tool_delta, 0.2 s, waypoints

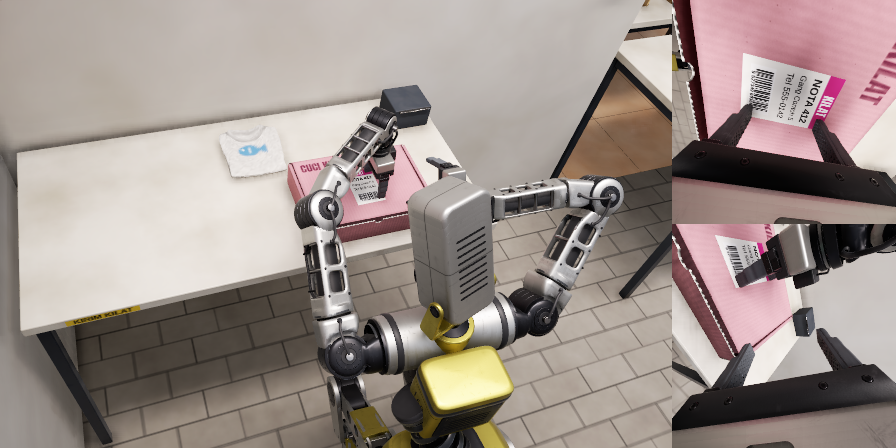R 331 1015 997, -28 48 83, -15 -88 46, 87. L 207 1109 1072, 8 100 5, -34 -2 94, 85. Base. Camera 1196, 7 77 64, 100 -9 0

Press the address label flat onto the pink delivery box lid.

R476509498504500500504 L500498504500500500501 B500500500
